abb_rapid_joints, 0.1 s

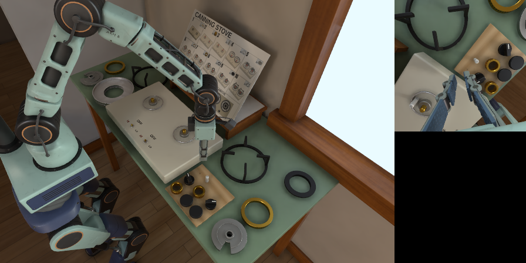R joints 25 28 -11 107 8 45 -2, 422 -257 108, 0 1 -100, -61 -79 0, 21. Torso joints 355. Base. Camera 28 -707 895, 42 51 -75, 78 -62 1
MoveAbsJ [24.5,28.5,-11.0,107.1,7.6,45.5,-2.2], vmax, fine, tool0;
g_MoveTo 20.5;
Set_torso [355.4];
Set_base [0.0,0.0,0.0];

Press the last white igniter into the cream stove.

MoveAbsJ [28.6,31.7,-11.7,105.7,8.4,43.2,-5.3], vmax, fine, tool0;
Set_base [-0.1,0.1,0.0];
